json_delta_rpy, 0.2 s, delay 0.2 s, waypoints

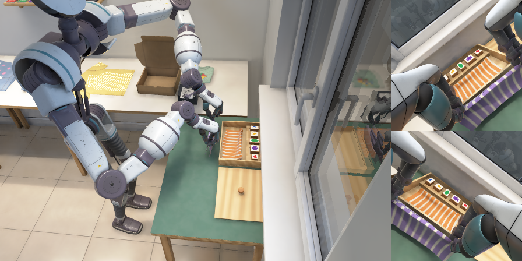R 600 10 126, 1 -1 -100, 98 18 0, 0, tips 19 45 154, 30 60 154, 4 58 153. L 583 191 124, 1 1 -100, -100 3 -1, 0, tips 22 -47 151, 30 -55 152, 7 -58 153. Camera 837 -1026 1270, -20 68 -71, 97 23 -5

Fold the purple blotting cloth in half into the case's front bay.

{"right": {"position": {"x": 27.9, "y": 2.5, "z": -13.3}, "rotation": {"roll": 0.1, "pitch": -0.1, "yaw": 0.0}, "thumb": {"thumb_x": 6.6, "thumb_y": 40.5, "thumb_z": -17.8}, "index": {"index_x": -2.4, "index_y": -21.7, "index_z": -10.9}, "middle": {"middle_x": 2.6, "middle_y": -9.0, "middle_z": -5.3}}, "left": {"position": {"x": 26.6, "y": 5.3, "z": -13.5}, "rotation": {"roll": 0.0, "pitch": 0.1, "yaw": -0.5}, "thumb": {"thumb_x": 2.6, "thumb_y": -25.2, "thumb_z": -10.4}, "index": {"index_x": -2.2, "index_y": 14.9, "index_z": -7.7}, "middle": {"middle_x": 0.1, "middle_y": 8.2, "middle_z": -4.4}}}
